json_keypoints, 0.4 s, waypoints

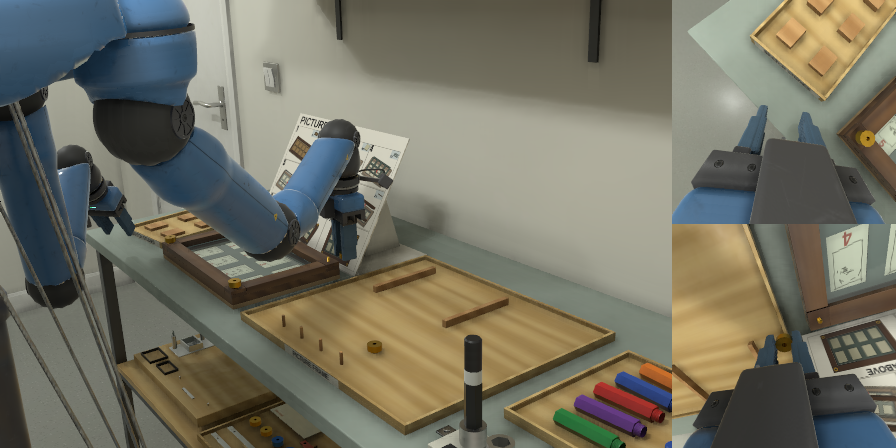R 608 45 925, 0 -1 -100, 27 96 -1, 23. L 393 576 915, 49 29 -82, 51 -86 0, 46. Base. Camera -361 -1065 1470, 62 72 -31, 75 -66 -5
{"right": {"points": [608.5, 45.6, 1045.4, 602.3, 23.9, 925.5, 614.1, 65.8, 925.2]}, "left": {"points": [334.7, 540.9, 1014.2, 410.0, 547.3, 915.4, 376.5, 604.3, 915.6]}, "base": [0.0, 0.0, 0.000]}

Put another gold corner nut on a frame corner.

{"right": {"points": [607.5, 95.6, 1043.5, 606.5, 85.6, 923.5, 607.8, 105.5, 923.5]}, "left": {"points": [334.6, 540.9, 1014.3, 410.0, 547.2, 915.4, 376.4, 604.3, 915.6]}, "base": [0.0, 0.1, 0.000]}
